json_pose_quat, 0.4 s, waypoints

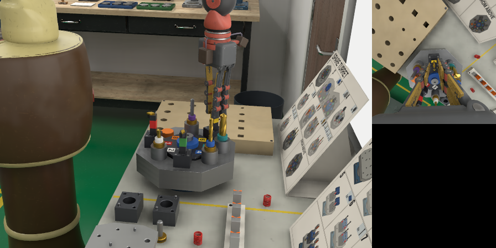R 488 -374 125, 0 0 -100, 38 -92 0, 23. Base. Camera 118 -1421 572, 25 88 -41, 96 -26 2
{"arm": {"position": [0.488, -0.374, 0.125], "rotation": [0.002, 0.981, 0.195, 0.001], "gripper": 0.023}, "base": [0.000, 0.000, 0.000]}

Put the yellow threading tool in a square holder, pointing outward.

{"arm": {"position": [0.477, -0.379, 0.199], "rotation": [0.000, 0.982, 0.191, 0.001], "gripper": 0.063}}
